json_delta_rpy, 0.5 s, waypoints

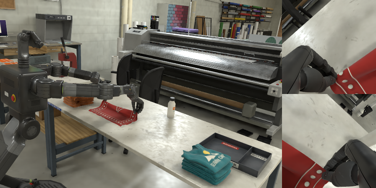R 662 -355 65, -4 0 -100, 100 -1 -4, 0, tips 14 39 126, 17 53 126, 4 51 127, -12 47 122, -28 49 109. L 667 -10 68, -4 0 -100, -100 2 4, 0, tips 15 -43 125, 23 -48 125, 5 -49 126, -13 -47 122, -28 -49 110. Base. Camera -671 -1490 778, 74 60 -31, 65 -76 6

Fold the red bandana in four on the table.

{"right": {"position": {"x": 18.6, "y": -0.9, "z": -35.3}, "rotation": {"roll": -0.3, "pitch": 2.0, "yaw": 0.0}, "thumb": {"thumb_x": 4.3, "thumb_y": 31.4, "thumb_z": -13.7}, "index": {"index_x": 2.3, "index_y": -15.9, "index_z": -6.5}, "middle": {"middle_x": 0.6, "middle_y": -10.2, "middle_z": -5.4}, "ring": {"ring_x": 0.1, "ring_y": 0.6, "ring_z": -0.2}, "little": {"little_x": 0.1, "little_y": 0.0, "little_z": 0.0}}, "left": {"position": {"x": 20.2, "y": -0.2, "z": -37.1}, "rotation": {"roll": 0.1, "pitch": 2.2, "yaw": 0.0}, "thumb": {"thumb_x": 2.7, "thumb_y": -26.0, "thumb_z": -12.0}, "index": {"index_x": -3.6, "index_y": 14.6, "index_z": -7.2}, "middle": {"middle_x": -0.1, "middle_y": 8.2, "middle_z": -4.5}, "ring": {"ring_x": 0.0, "ring_y": -0.5, "ring_z": 0.0}}, "base": {"forward": 0.2, "left": 0.0, "turn_left": 0.0}}
